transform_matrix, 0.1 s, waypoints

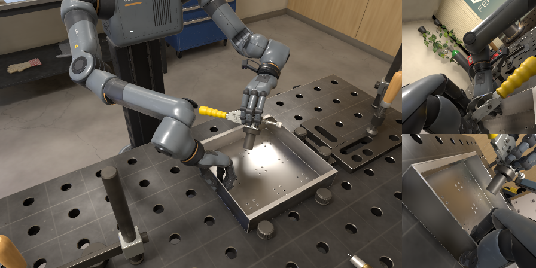R 737 -88 39, 31 1 -95, 0 100 1, 0, tips 17 40 123, 24 53 125, 6 54 124, -13 54 121. L 657 62 152, 35 -40 -85, -45 72 -52, 7, tips 16 -38 122, 25 -58 125, 6 -64 123, -14 -61 120. Camera 1158 -381 691, -64 37 -67, 50 87 0
right matrix: -0.950 0.002 0.311 0.737 0.004 1.000 0.006 -0.088 -0.311 0.007 -0.950 0.039; gripper: 0.000; thumb: 0.017 0.040 0.123; index: 0.024 0.053 0.125; middle: 0.006 0.054 0.124; ring: -0.013 0.054 0.121
left matrix: -0.822 -0.452 0.346 0.657 -0.565 0.724 -0.397 0.062 -0.071 -0.521 -0.850 0.152; gripper: 0.007; thumb: 0.016 -0.038 0.122; index: 0.025 -0.058 0.125; middle: 0.006 -0.064 0.123; ring: -0.014 -0.061 0.120

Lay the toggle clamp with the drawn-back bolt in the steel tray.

right matrix: -0.950 0.006 0.313 0.737 0.008 1.000 0.004 -0.088 -0.313 0.007 -0.950 0.039; thumb: 0.024 0.075 0.104; index: 0.022 0.029 0.113; middle: 0.006 0.044 0.119; ring: -0.012 0.047 0.119
left matrix: -0.742 -0.484 0.463 0.692 -0.664 0.621 -0.416 0.066 -0.086 -0.616 -0.783 0.147; gripper: 0.000; thumb: 0.022 -0.070 0.105; index: 0.023 -0.036 0.115; middle: 0.006 -0.058 0.121; ring: -0.014 -0.057 0.119
